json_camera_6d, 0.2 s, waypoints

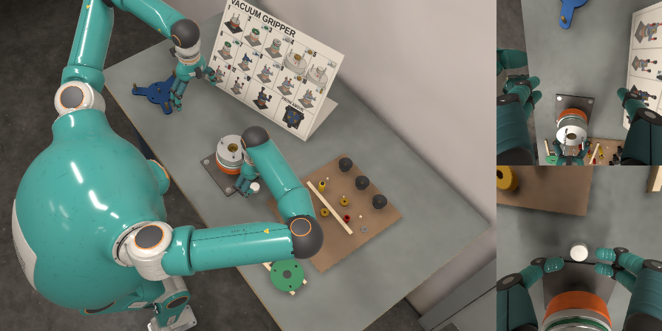R 20 54 1423, 1 51 86, -71 61 -35, 41, tips 0 -30 130, 12 28 131, -12 28 131. L -156 -213 1420, 1 51 86, 76 -56 32, 116, tips 0 67 145, 12 -66 147, -12 -66 146. Base. Camera 1284, 0 -51 -86
{"right": {"position": [0.020, 0.054, 1.423], "rotation": [0.709, 0.605, -0.362, -0.705, 0.615, -0.354], "gripper": 0.041, "thumb": [0.000, -0.030, 0.130], "index": [0.012, 0.028, 0.131], "middle": [-0.012, 0.028, 0.131]}, "left": {"position": [-0.156, -0.213, 1.420], "rotation": [-0.644, -0.656, 0.392, 0.765, -0.558, 0.322], "gripper": 0.116, "thumb": [0.000, 0.067, 0.145], "index": [0.012, -0.066, 0.147], "middle": [-0.012, -0.066, 0.146]}, "base": [0.000, 0.000, 0.000]}

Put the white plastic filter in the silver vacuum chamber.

{"right": {"position": [0.020, 0.059, 1.431], "rotation": [0.709, 0.605, -0.362, -0.705, 0.615, -0.353], "gripper": 0.041, "thumb": [0.000, -0.030, 0.130], "index": [0.012, 0.029, 0.130], "middle": [-0.012, 0.029, 0.130]}, "left": {"position": [-0.156, -0.213, 1.420], "rotation": [-0.645, -0.656, 0.393, 0.765, -0.558, 0.322], "gripper": 0.116, "thumb": [0.000, 0.067, 0.145], "index": [0.012, -0.066, 0.147], "middle": [-0.012, -0.066, 0.147]}, "base": [0.000, 0.000, 0.000]}
